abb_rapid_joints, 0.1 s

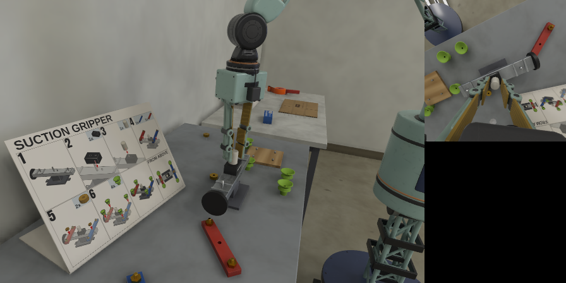R joints 59 43 105 0 33 -116, 424 -657 155, 0 0 -100, 85 -53 0, 36. Torso joints 240. Base. Camera 1178 -485 500, -88 -28 -38, -33 94 6
MoveAbsJ [59.0,42.7,104.6,-0.4,32.6,-116.4], vmax, fine, tool0;
g_MoveTo 36.2;
Set_torso [240.0];
Set_base [0.0,0.0,0.0];

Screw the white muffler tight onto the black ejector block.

MoveAbsJ [59.0,42.7,104.7,-0.3,32.5,-136.9], vmax, fine, tool0;
Set_base [0.0,-0.2,0.0];
